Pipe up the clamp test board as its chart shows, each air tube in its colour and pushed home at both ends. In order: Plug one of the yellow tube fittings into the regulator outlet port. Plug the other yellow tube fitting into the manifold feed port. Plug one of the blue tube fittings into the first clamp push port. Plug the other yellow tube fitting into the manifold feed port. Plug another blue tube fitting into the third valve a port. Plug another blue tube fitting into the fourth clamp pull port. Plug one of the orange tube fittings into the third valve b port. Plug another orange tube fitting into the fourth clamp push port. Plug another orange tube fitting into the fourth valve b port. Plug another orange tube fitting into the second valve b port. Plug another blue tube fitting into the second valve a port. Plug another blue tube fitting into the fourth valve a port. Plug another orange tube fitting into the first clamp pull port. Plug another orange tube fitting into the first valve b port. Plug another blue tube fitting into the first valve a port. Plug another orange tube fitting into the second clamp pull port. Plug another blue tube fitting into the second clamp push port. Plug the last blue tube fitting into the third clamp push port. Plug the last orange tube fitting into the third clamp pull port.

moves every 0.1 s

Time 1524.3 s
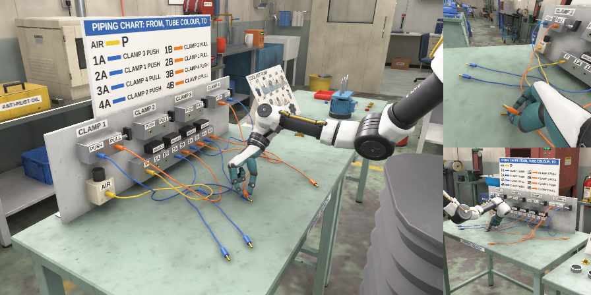C522 R519626472512588454403500475003t516534624i516559625m507545566r490542558l479541553e601577456

hold
hold
hold
hold
Rt499501500m499499508r500498507l500498506
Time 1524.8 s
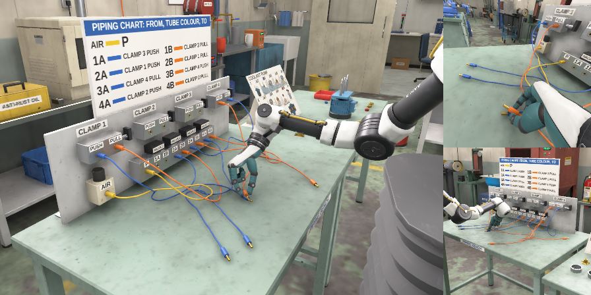C522 R519626472512588454403500475003t516534624i516559625m507545566r490542559l479541553e601577456

Rt500505499i501495499m499499506r500499506l500498505
Rt500509497i501491497m500500501r500500501l500500501
Rm500500497r500500497l501501498
Rt500509497i501491497m500500497r500500497
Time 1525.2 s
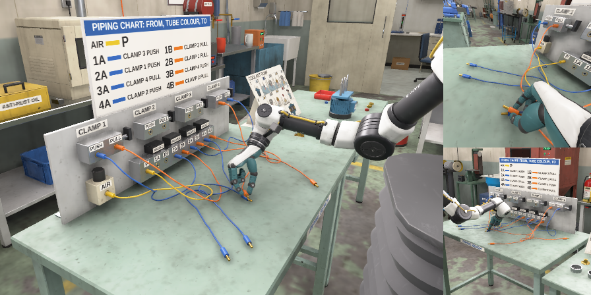C522 R519626472512588454403500475001t516535623i516558625m506544569r490541561l479540556e602577456

Rm500500497r500500497l500501498
Rm500500497l500500498
Rm500500497r500501497l500500498
Rm500500497r500501497l500501498
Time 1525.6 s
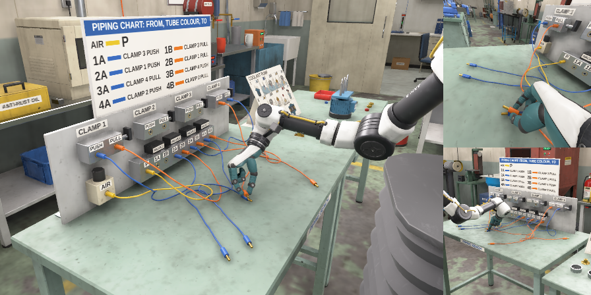C522 R519626472512588454403500475001t515535623i516558625m506544566r490541558l479540553e602577456

hold
Rt501509497m500500497r499501498l500501498
hold
hold
R501497499
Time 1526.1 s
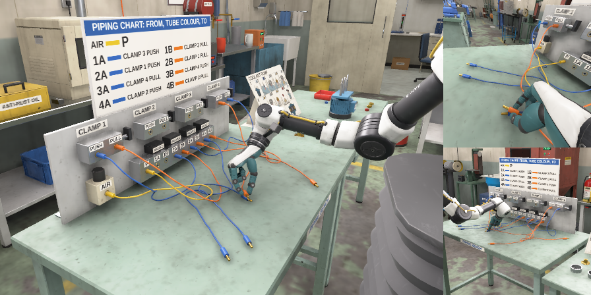C522 R519626472512588454403500475001t515535623i516558625m507544563r490542556l478542551e602577456

R501496499
R501494499
R500492499
R500491499
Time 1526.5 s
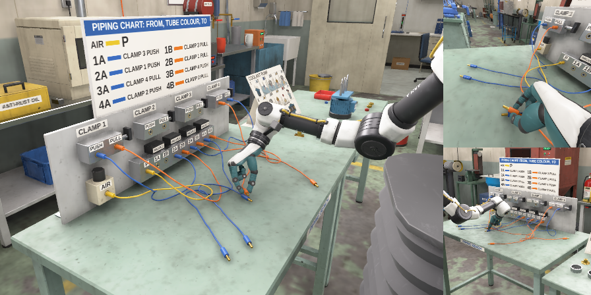C522 R519625472512588454403500475000t515535623i516558625m507544563r490542556l478542551e602577457

R501491499
R501494499
hold
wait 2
R500494500500502500500t502510498i502490497m500501500r500501500
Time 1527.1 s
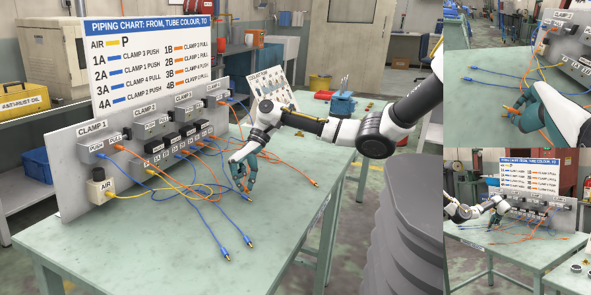C522 R519623472512588454403500475000t515535623i516558625m507544563r490542556l478542551e603577457

R499490503500505500500t502510497
R498488506500510500500
R498488507500514500500t501511497i501489496
R498489507500516500500
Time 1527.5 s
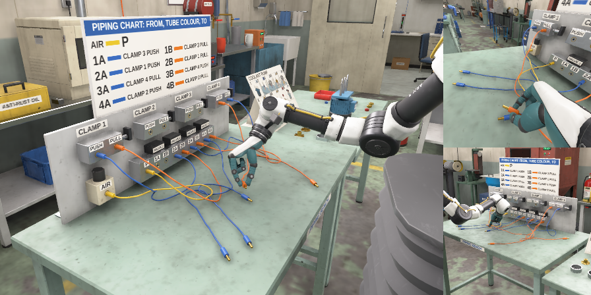C522 R518619474506588453401500487001t516536624i516558625m507545563r490543556l478542551e607576459

R497490506500517500500
R497492506500517500500
R497494506500516500500
R497494506500516500500
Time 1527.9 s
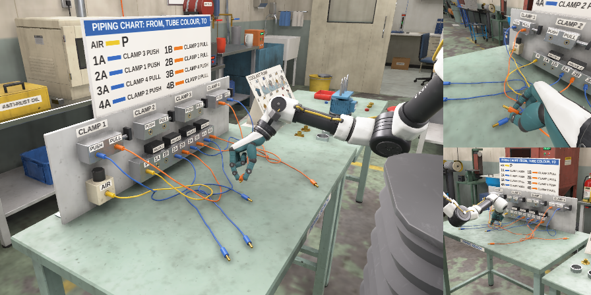C522 R517616477495588453401500511000t516536624i516558625m507545563r490543556l478542551e613577459

R497494506500516500500
R497495505500517500500
R496495505500517500500
R496495504500516500500
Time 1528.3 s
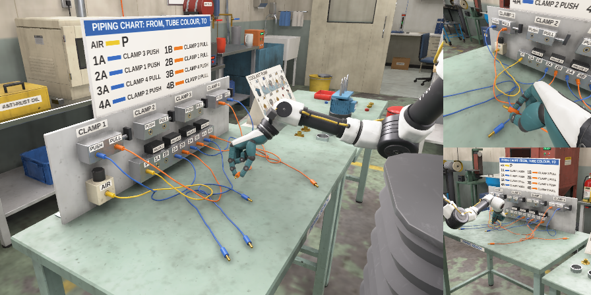C522 R515615480484588455406500534000t516536624i516558625m507545563r490543556l478542551e617579457

R496495504501516500500
R497496503501516500500
R496497503500517500500
R496497503500517500500
